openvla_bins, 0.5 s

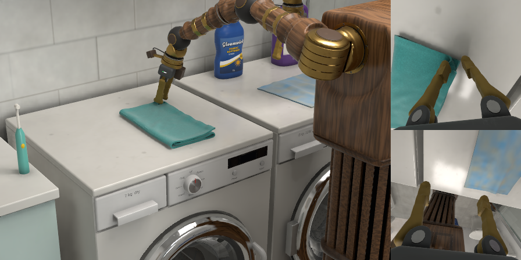R 295 -242 2023, 0 92 40, 80 -24 54, 100. L -108 -107 2086, -29 83 48, 34 -38 86, 25. Camera 1628, 0 -92 -40

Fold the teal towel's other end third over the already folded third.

128 128 128 128 128 128 255 143 104 136 132 130 144 101
